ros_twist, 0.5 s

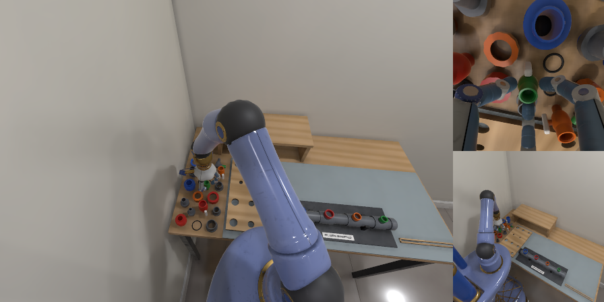R 439 288 55, 0 0 -100, 97 -24 0, 34, tips 0 -26 147, 22 12 146, -21 12 146. Base. Camera 15 159 843, 61 6 -79, 10 -100 0

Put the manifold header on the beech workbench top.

twist: {linear: {x: -0.060, y: -0.040, z: 0.069}, angular: {x: 0.00, y: -0.01, z: 1.37}}
gripper: {position: 0.035}
thumb: {thumb_x: 0.000, thumb_y: 0.000, thumb_z: 0.000}
index: {index_x: 0.000, index_y: 0.000, index_z: 0.000}
middle: {middle_x: 0.000, middle_y: 0.000, middle_z: 0.000}
cmd_vel: {linear: {x: 0.000, y: 0.000}, angular: {z: 0.000}}
